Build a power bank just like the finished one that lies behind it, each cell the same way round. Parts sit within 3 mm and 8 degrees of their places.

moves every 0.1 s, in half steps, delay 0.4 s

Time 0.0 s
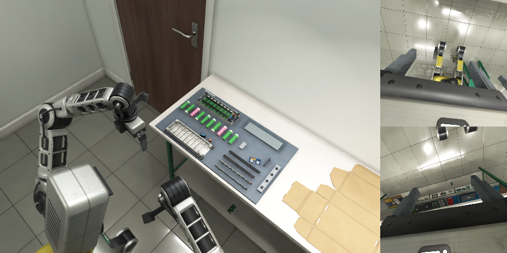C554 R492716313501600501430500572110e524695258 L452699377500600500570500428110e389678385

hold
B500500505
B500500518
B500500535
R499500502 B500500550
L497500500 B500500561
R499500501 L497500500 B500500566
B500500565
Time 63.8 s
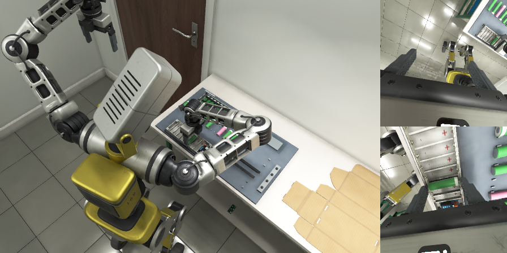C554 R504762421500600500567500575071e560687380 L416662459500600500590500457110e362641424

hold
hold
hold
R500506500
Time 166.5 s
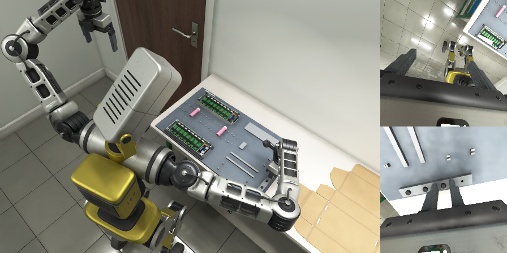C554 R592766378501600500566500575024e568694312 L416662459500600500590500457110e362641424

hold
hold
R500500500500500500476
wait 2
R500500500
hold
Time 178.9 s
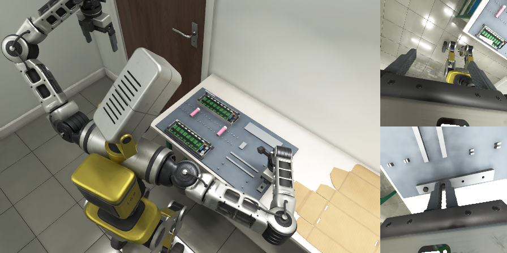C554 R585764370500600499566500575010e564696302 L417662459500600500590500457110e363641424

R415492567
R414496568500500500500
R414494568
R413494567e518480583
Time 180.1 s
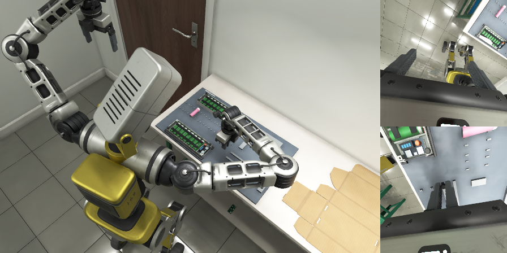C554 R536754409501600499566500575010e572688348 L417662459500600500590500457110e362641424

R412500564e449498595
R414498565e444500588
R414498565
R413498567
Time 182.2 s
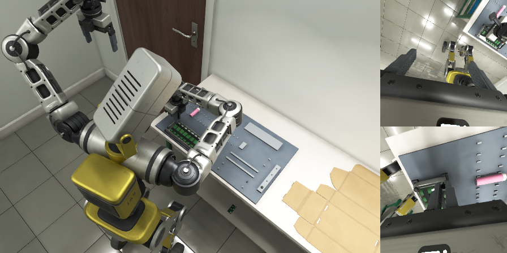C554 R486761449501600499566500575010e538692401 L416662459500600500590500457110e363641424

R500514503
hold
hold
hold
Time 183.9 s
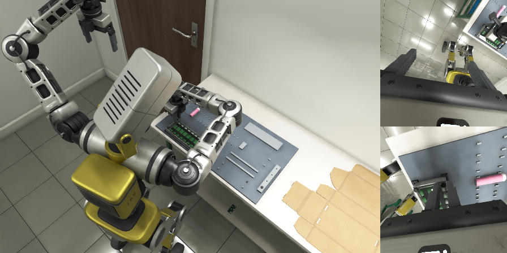C554 R486760449501600499566500575016e538691401 L416662459500600500590500457110e363641424

hold
hold
hold
R500502500
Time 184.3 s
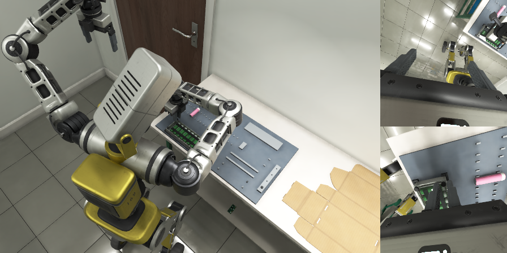C554 R486760449501600499566500575012e538691401 L416662459500600500590500457110e363641424

R500510500
R500518500
R500518500
R500522500
R500520500
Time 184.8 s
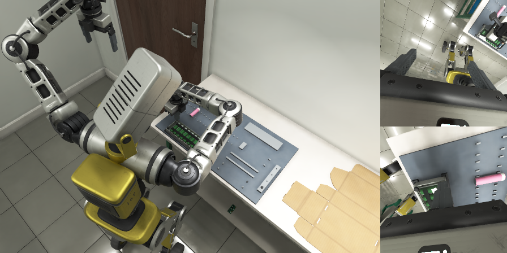C554 R486760449501600499566500575000e538692401 L416662459500600500590500457110e363641424

hold
hold
R508496493
R518478483500500500514
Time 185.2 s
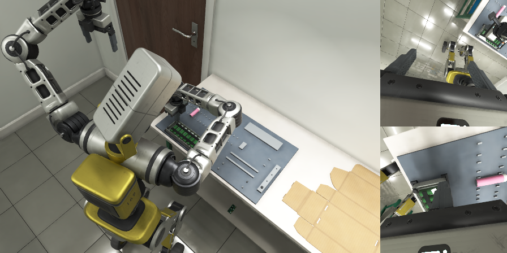C554 R486762449501600499566500575000e538692401 L416662458500600500590500457110e363641424

R543472462502500501507
R569480441500500500497
R583492429e577480430
R585496426
R582500424
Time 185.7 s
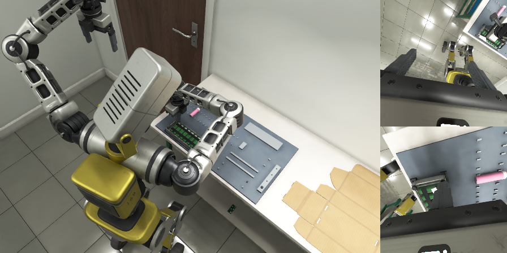C554 R488759446501600499566500575014e543690397 L416662459500600499590500457110e363641424

R579502424500500500503
R580502423
R582500424
R582500427
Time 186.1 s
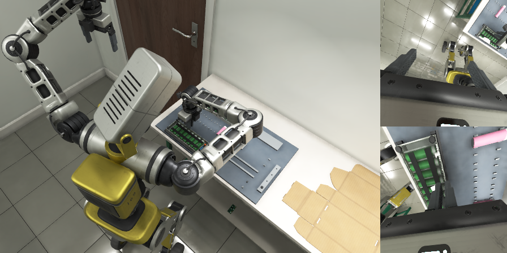C554 R506757431501600500566500575007e559687380 L416662459500600500590500457110e363641424

R583500429498500499505
R582500427
R579500424
R581502425
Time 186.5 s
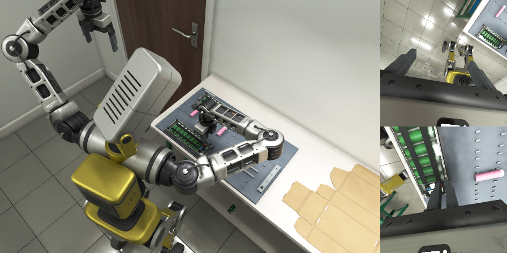C554 R523757414500600500566500575010e570688357 L416662459500600500590500457110e363641424

R582504427500500500504
R579504427
R579502427
R581500425
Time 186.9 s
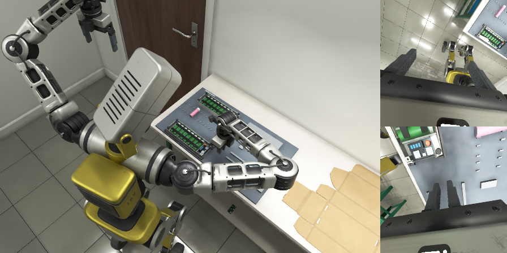C554 R540757398501600500566500575015e573691331 L416662459500600500590500457110e363641424

R582502424498500499504
R581502425e461520428
R576506432e464520441
R561518445e475514464
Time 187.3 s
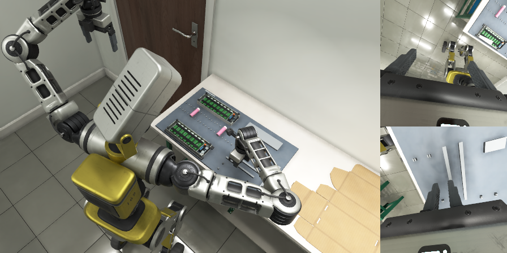C554 R558758382500600500566500575019e567695308 L416662459500600500590500457110e363641424

R542532461
R520538480
R506534495498500499504
R500520503
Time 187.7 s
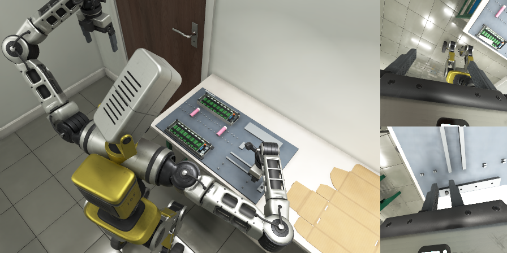C554 R574759367500600500566500575023e559698295 L417662458500600500590500457110e363641424

R499508502500500500497
hold
hold
hold
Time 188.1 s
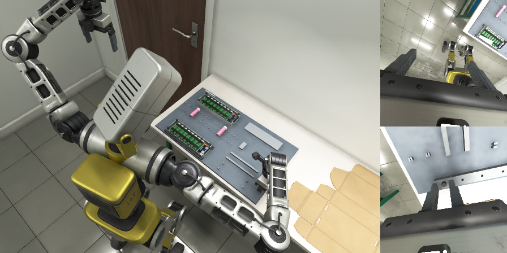C554 R578766363501600499566500575027e559698295 L416662459500600500590500457110e363641424

hold
R500498500
hold
R503498500
R503498500500500500476
R500500500
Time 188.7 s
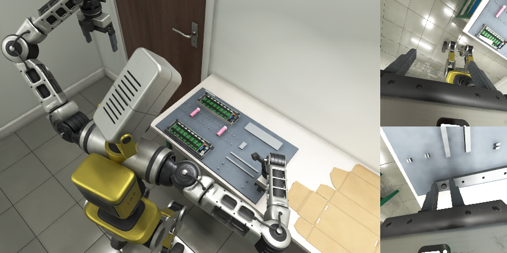C554 R578766363501600500566500575025e559698294 L416662459500600500590500457110e363641424

hold
hold
hold
hold
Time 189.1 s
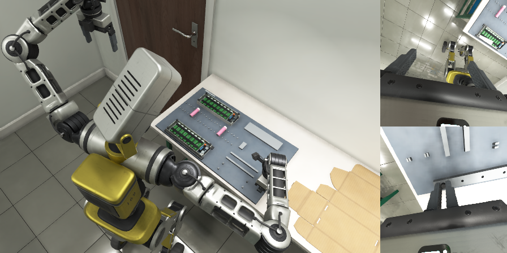C554 R578766363501600500566500575010e559698294 L416662459500600500590500457110e363641424

R497476500
R491454506
R464448521
R438458536
R421474549
R412488554
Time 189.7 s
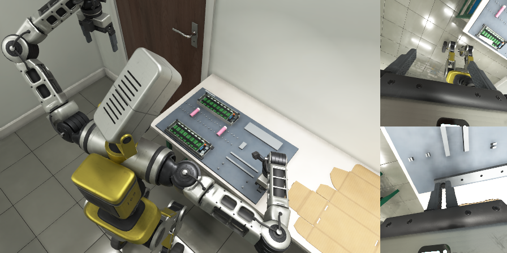C554 R578761363501600500566500575010e559698294 L417662459500600500590500457110e363641424

R409494555
R409496555
R409496555
R411494556e530478597 Le500500500
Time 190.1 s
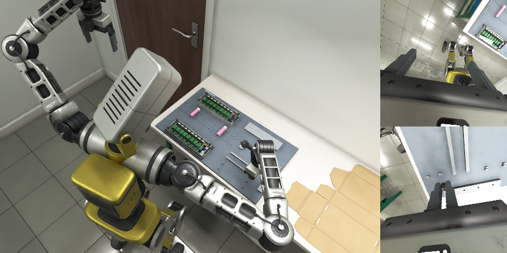C554 R562755373501600499566500575010e563696301 L416662459500600500590500457110e363641424

R411496556e524472608
R411500556
R409500552
R409500549
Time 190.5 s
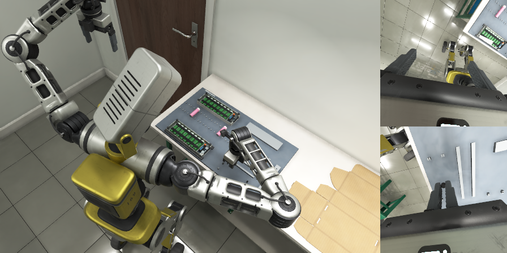C554 R542754385501600499566500575010e571692319 L417662459500600500590500457110e363641424

R420506540
R439516535
R468528519e490506547
R491532506e493508520
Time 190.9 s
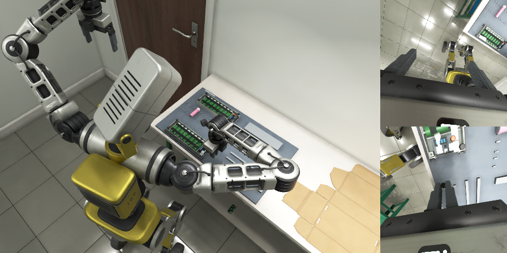C554 R523754397501600499566500575010e572688346 L416662459500600500590500457110e363641424

R500522500
R502508501
hold
hold
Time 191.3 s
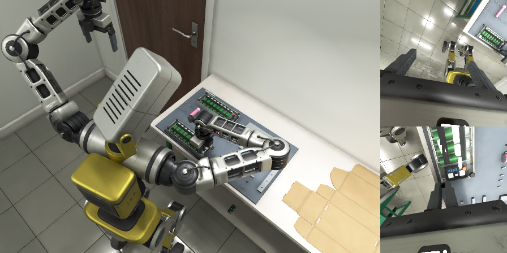C554 R514759401501600499566500575010e570688358 L416662459500600500590500457110e363641424

R500502500
R500504500
R500504500
R501504498
hold
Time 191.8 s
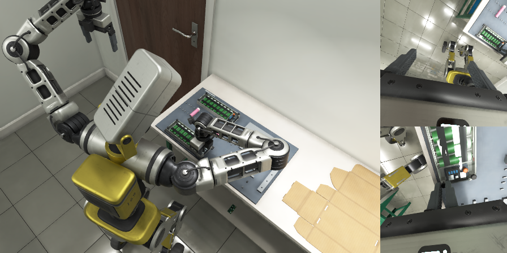C554 R515760401501600500566500575010e570689358 L416662459500600500590500457110e363642424

R504504498
R504510498
R501516498
R501516498
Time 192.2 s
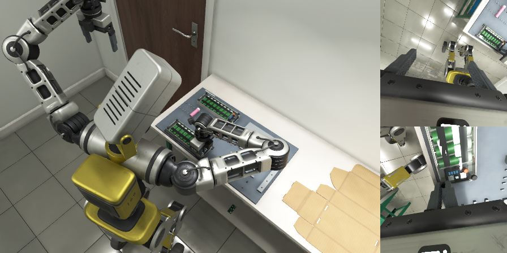C554 R515761401500600500566500575010e570689358 L416662459500600500590500457110e363642424

hold
R501510498
hold
hold
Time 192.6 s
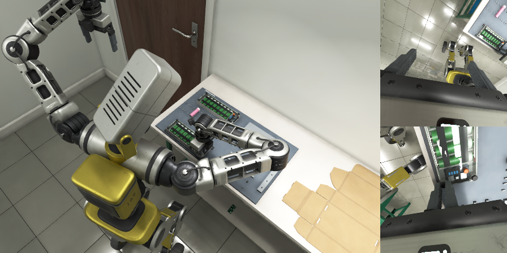C554 R515762401501600500566500575010e570690358 L416662458500600500590500457110e363642424

R501504498
R501500498498500499514
R501498498498500499507
R500498500500500500500
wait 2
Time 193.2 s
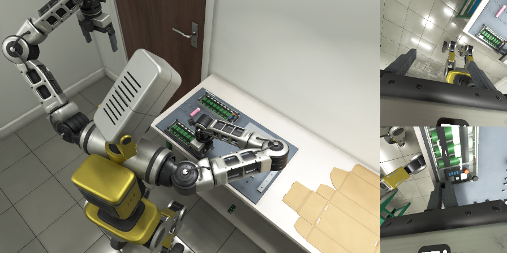C554 R515762401500600500566500575010e570690358 L416662459500600500590500457110e363642424

R500492500
R498486499
R500488500
R500494500
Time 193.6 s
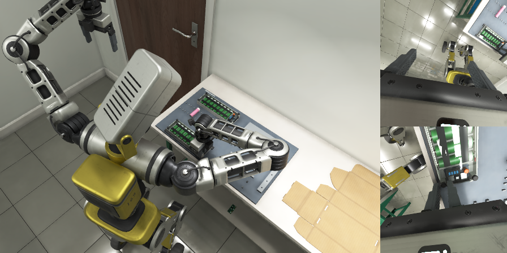C554 R515762401501600500566500575017e570690358 L416662459500600500590500457110e363642424

hold
hold
R500500500500500500484
hold
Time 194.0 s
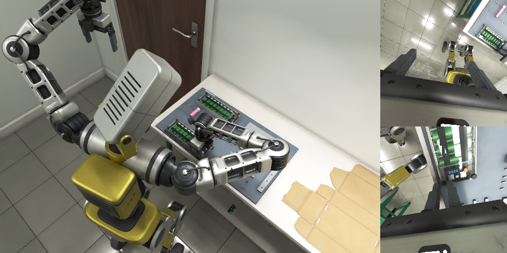C554 R515760401501600500566500575017e570689357 L416662459500600500590500457110e363642424

hold
hold
R500502500
R500510500
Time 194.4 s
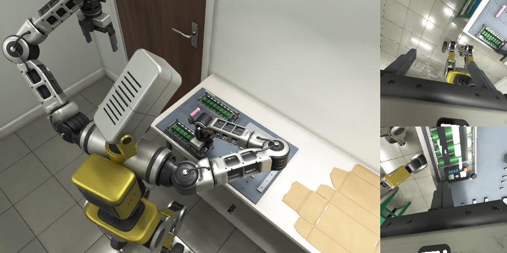C554 R515759401501600500566500575000e570689357 L416662459500600500590500457110e363642424

R500516500
R500518500
R500518500
R500516500
hold
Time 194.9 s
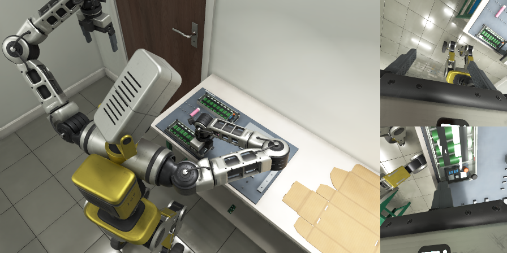C554 R515761401501600500566500575000e570690358 L416662459500600500590500457110e363642424

hold
R500490500
R503464500499500502519
R518432493
R536416482500500500540e510462440
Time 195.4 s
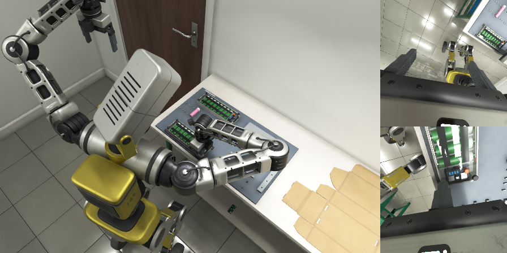C554 R515762401501600500566499575000e570690358 L416662458500600500590500457110e363642424

R553416469500500500527
R559424464500500500518
R550442467
R535460476
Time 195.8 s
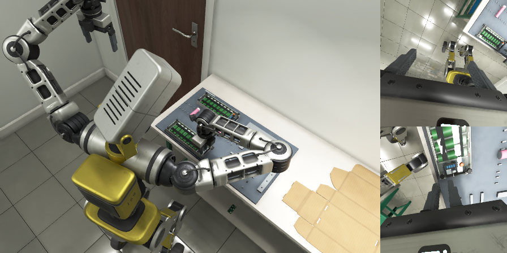C554 R518749399500600500566500575042e571685351 L416662459500600500590500457110e363641424

R518480489
R507494498
hold
R500500500
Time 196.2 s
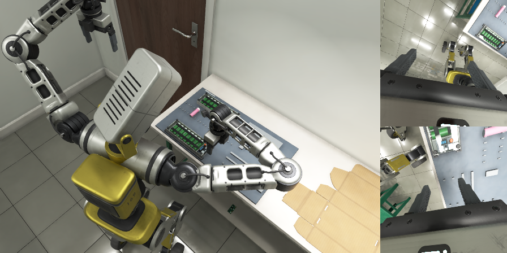C554 R529736393500600500566500575060e572684334 L416662458500600500590500457110e363641424

hold
hold
hold
hold
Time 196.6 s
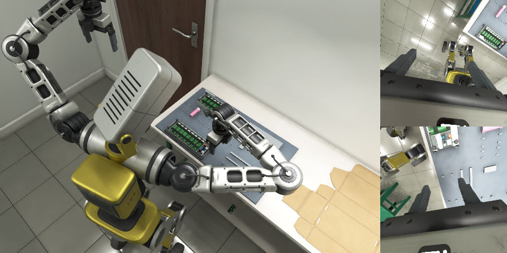C554 R530735392500600500566500575060e572684334 L416662459500600500590500457110e363641424

hold
hold
hold
hold
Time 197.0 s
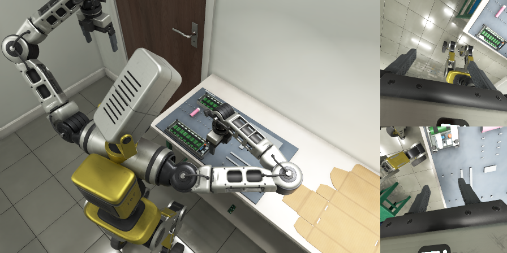C554 R530735392500600500566500575060e572684334 L416662459500600500590500457110e363641424

hold
hold
hold
hold
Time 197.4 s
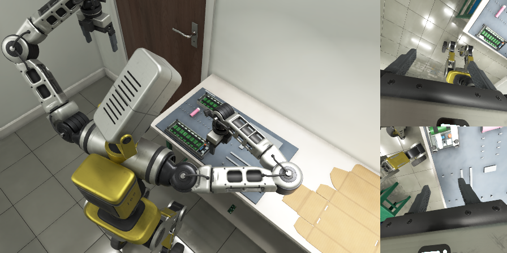C554 R530735392500600500566500575060e572684334 L416662459500600500590500457110e363641424

done
